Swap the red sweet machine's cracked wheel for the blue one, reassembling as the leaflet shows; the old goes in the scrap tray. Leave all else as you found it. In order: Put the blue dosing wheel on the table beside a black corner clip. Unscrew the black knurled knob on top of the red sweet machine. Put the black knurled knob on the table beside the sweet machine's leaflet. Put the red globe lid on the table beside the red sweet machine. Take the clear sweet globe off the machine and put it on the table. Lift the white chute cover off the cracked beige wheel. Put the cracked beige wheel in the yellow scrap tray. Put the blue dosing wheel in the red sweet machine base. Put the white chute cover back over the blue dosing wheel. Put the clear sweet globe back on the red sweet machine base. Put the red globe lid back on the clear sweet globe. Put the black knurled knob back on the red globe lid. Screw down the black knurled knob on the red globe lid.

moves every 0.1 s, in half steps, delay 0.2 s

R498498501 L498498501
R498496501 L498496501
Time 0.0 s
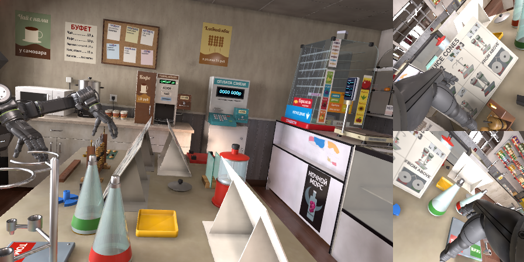C510 R377571449500600500599500488081t513490603i518589604m503589605r489590602l476588586e298546403 L398571552500600500401500512081t513510603i518411604m503410605r489410602l476412586e341540622

R498486501e503488501 L498486501e502488499
R498474501e503474501 L498474501e502476499
R496460502e503460501 L498460501e502460499
R496448502e503450501 L496448502e502450499
R498436501e503442501 L498438501e501444497
R498432501e504442503 L498434501e501442497
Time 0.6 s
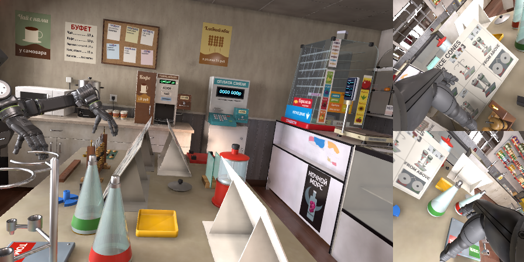C510 R376566449500600500599500488081t513490603i518589604m503589605r489590602l476588586e298540403 L398566552500600500401500512081t513510603i518411604m503410605r489410602l476412586e341534622

R498438501e504444503 L498438501e501446497
R498444501e503448501 L498444501e501448497
R498448501e503450501 L498446501e501450497
R498450501e503452501 L498450501e502452499
R498448501e503450501 L496450502e502450499
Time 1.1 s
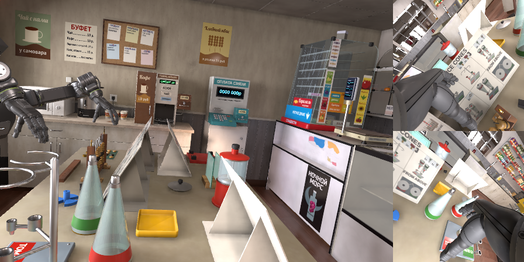C510 R376552449500600500599500488081t513490603i518589604m503589605r489590602l476588586e298528403 L398552552500600500401500512081t513510603i518411604m503410605r489410602l476412586e341522622

R498448501e503448501 L496448502e502448499
R496444502e503446501 L496444502e502446499
R496444502e503444501 L498444501e501446497
R498446501e503446501 L498446501e501448497
R498450501e503450501 L498450501e501450497
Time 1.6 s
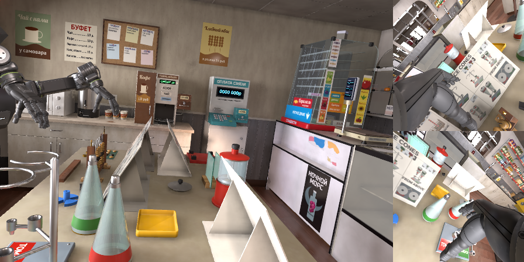C510 R376541449500600500599500488081t513490603i518589604m503589605r489590602l476588586e298516403 L398541552500600500401500512081t513510603i518411604m503410605r489410602l476412586e341510622

R498452501e503452501 L498452501e502452499
R498450501e503450501 L498450501e502450499
R498452501e502448499 L498452501e502450499
R496460502e500454500 L496460502e502456499
R496474502e500468500 L496474502e502470499
